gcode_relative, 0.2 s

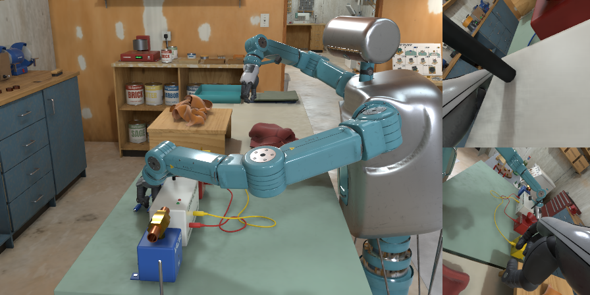R 481 -228 222, 0 0 -100, 21 98 0, 12, tips 17 27 106, 18 66 108, 6 43 74. L 698 241 0, 2 3 -100, -76 65 0, 13, tips 17 -27 106, 17 -67 108, 7 -44 74. Camera 262 1313 570, 20 -93 -32, -98 -21 0

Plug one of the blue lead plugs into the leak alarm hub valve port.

T1 G91 G1 X0.0 Y0.0 Z0.0 A0.0 B0.0 C0.0 S12.7
T2 G91 G1 X0.4 Y-0.1 Z-2.1 A0.0 B0.0 C0.0 S12.5
